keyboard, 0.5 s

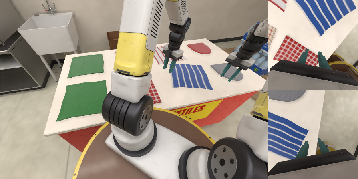R 575 486 538, 0 100 0, 55 0 -83, 39. L 216 467 595, 0 100 0, 55 0 -83, 39. Camera 650, 0 75 67, 100 0 0

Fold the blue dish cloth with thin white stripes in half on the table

R> f55 w24 e19 x13 L> d51 f63 w2 e19 x13
